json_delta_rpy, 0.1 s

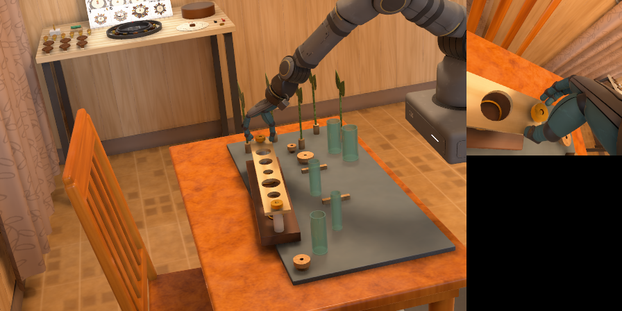R 564 -120 115, 0 0 -100, 87 -49 0, 48, tips 13 9 104, 17 70 105, 4 70 105. Base. Camera 752 1483 845, -6 -90 -43, -99 12 -11

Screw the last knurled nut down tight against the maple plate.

{"arm": {"position": {"x": -0.1, "y": -0.4, "z": 1.1}, "rotation": {"roll": 0.0, "pitch": 0.0, "yaw": 4.9}}}
